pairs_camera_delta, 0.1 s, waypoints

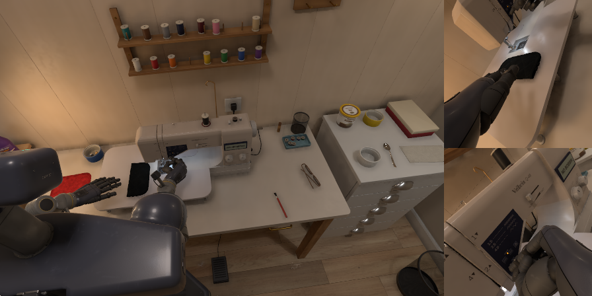R -219 47 1059, -45 -48 75, 88 -39 28, 0, tips 21 44 80, 18 45 124, 6 43 74, -10 40 66, -22 39 59. L -493 226 1016, 9 51 85, -60 71 -36, 29, tips 56 -104 74, 27 -144 97, 4 -153 101, -18 -145 98, -40 -123 85. Base. Camera 1749, -4 -64 -77

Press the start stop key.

R: position x=-1 y=+4 z=-3 thumb thumb_x=+0 thumb_y=+0 thumb_z=+0 index index_x=-1 index_y=+4 index_z=+1 middle middle_x=+0 middle_y=+0 middle_z=+0 ring ring_x=+0 ring_y=+0 ring_z=+0 little little_x=+0 little_y=+0 little_z=+0 | L: position x=+0 y=+0 z=+0 rotation rx=-0.1 ry=-0.5 rz=-0.2 grip=-1 thumb thumb_x=+0 thumb_y=+0 thumb_z=+1 index index_x=+0 index_y=+1 index_z=+1 middle middle_x=+0 middle_y=+0 middle_z=+0 ring ring_x=+0 ring_y=+0 ring_z=+0 little little_x=+0 little_y=+1 little_z=+1 | base forward=+0 left=+0 turn_left=+0.0
